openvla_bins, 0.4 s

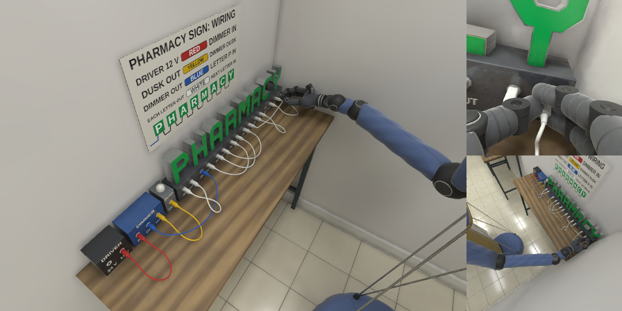R 261 -303 1312, -75 -27 60, 59 -69 43, 0, tips 0 -12 175, 15 -3 174, -15 12 178. Base. Camera 1608, 1 -69 -72

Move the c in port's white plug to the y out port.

125 126 129 128 128 128 0 128 128 128 128 128 128 128 128 128 128 128 128
